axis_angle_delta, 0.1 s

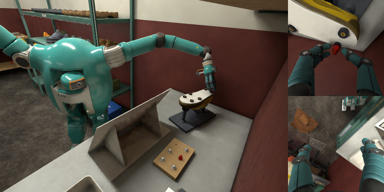R 365 -306 468, 0 0 -100, 0 100 0, 126, tips 0 -75 146, 12 74 147, -12 74 147. L 95 830 199, 56 17 -81, -63 72 -28, 27, tips 0 22 146, 12 -22 147, -12 -22 147. Base. Camera 850 334 600, -86 8 -51, 7 100 4

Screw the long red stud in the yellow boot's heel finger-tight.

right position: 0.0 0.0 0.0
left position: 0.0 0.0 0.3; gripper: 2.7; thumb: 0.0 0.0 0.0; index: 0.0 -0.1 0.0; middle: 0.0 0.0 0.0
